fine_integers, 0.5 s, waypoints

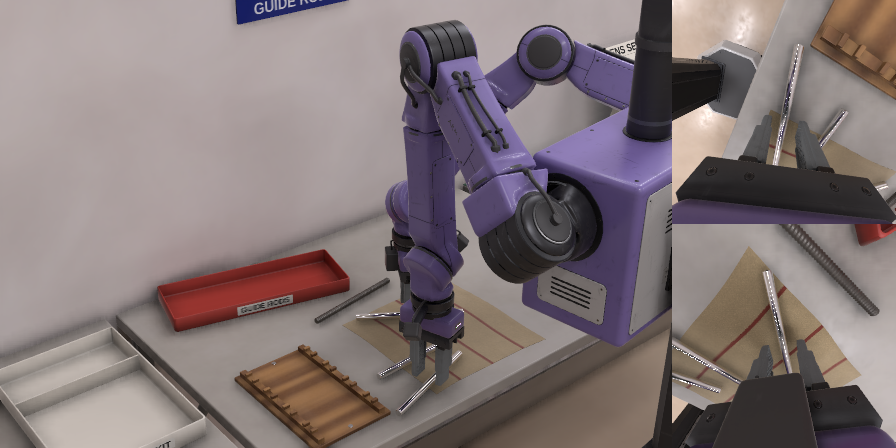R 457 34 832, 0 0 -100, 76 -65 0, 36. L 293 166 829, 0 0 -100, 99 17 0, 35. Base. Camera -582 1209 1815, 64 -61 -46, -70 -72 -2
45682,3420,83192,28519,13113,35,3626,29342,16569,82948,-20208,-24046,0,3486,0,0,0

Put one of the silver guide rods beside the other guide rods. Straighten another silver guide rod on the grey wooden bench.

45679,3430,81495,28550,13129,-64,3026,29287,16462,81519,-20223,-24010,-6,3000,10,0,-1
